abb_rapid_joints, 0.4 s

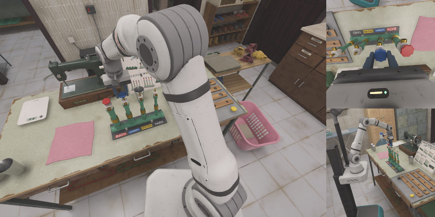R joints -40 28 94 0 58 19, 483 359 302, 0 0 -100, -37 93 0, 37. Torso joints 580. Camera -1 151 805, 62 1 -78, 1 -100 0
MoveAbsJ [-40.4,27.6,93.9,-0.3,58.5,19.1], vmax, fine, tool0;
g_MoveTo 36.7;
Set_torso [580.0];

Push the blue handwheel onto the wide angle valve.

MoveAbsJ [-40.2,28.0,93.9,-0.3,58.0,18.9], vmax, fine, tool0;
g_MoveTo 26.6;
